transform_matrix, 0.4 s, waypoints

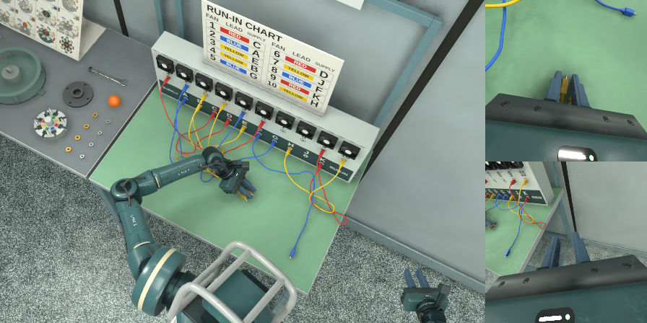R 419 -407 210, 75 39 -53, 46 -89 0, 24. L 492 149 16, 3 -71 -71, -100 -4 0, 18. Base. Camera -105 -54 1593, 40 16 -90, 46 -89 4
right matrix: 0.473 0.456 0.754 0.419 0.238 -0.890 0.389 -0.407 0.848 -0.005 -0.530 0.210; gripper: 0.024
left matrix: 0.035 -0.999 0.029 0.492 -0.705 -0.045 -0.708 0.149 0.709 0.004 -0.706 0.016; gripper: 0.018
base: 0.000 0.000 0.000

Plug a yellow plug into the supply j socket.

right matrix: 0.475 0.453 0.754 0.419 0.235 -0.891 0.387 -0.407 0.848 -0.007 -0.530 0.210
left matrix: 0.036 -0.999 0.031 0.491 -0.705 -0.048 -0.708 0.163 0.709 0.004 -0.706 0.015
